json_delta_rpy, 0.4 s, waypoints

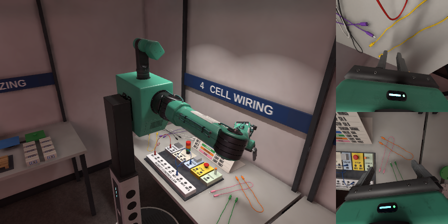R 434 -455 338, 34 8 -94, 22 -98 0, 110. L 312 440 93, 24 31 -92, -96 -6 -27, 27. Base. Camera -509 -1103 1089, 50 76 -42, 83 -55 -1

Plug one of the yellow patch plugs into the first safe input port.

{"right": {"position": {"x": 0.3, "y": -0.1, "z": -0.1}}, "left": {"position": {"x": 19.0, "y": 43.9, "z": -5.3}, "rotation": {"roll": 21.7, "pitch": 6.3, "yaw": -20.0}, "grip": 0.34}, "base": {"forward": -0.1, "left": 0.1, "turn_left": 0.0}}
